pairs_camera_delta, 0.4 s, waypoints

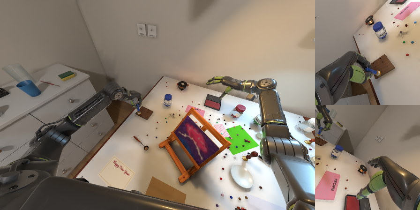R 356 -92 654, -35 32 88, -63 -77 3, 96, tips 15 -12 123, 21 106 124, 4 106 125, -13 107 122, -28 104 102. L -129 5 669, -2 66 75, -52 63 -57, 5, tips 16 -37 124, 24 -58 125, 6 -56 125, -10 -42 56, -22 -42 51. Base. Head 10 48. Camera 593, 0 -67 -74

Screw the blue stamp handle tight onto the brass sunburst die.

R: position x=+0 y=+0 z=+0 thumb thumb_x=+0 thumb_y=+0 thumb_z=+0 ring ring_x=+0 ring_y=+0 ring_z=+0 | L: position x=-2 y=+1 z=+5 rotation rx=-0.8 ry=+29.0 rz=+32.5 grip=-5 thumb thumb_x=+1 thumb_y=-20 thumb_z=-8 index index_x=-3 index_y=+13 index_z=-5 middle middle_x=-1 middle_y=+9 middle_z=-4 ring ring_x=+0 ring_y=-1 ring_z=+0 little little_x=+1 little_y=+1 little_z=+0 | base forward=+0 left=+0 turn_left=+0.0 | head pan=-0.1 tilt=+0.0
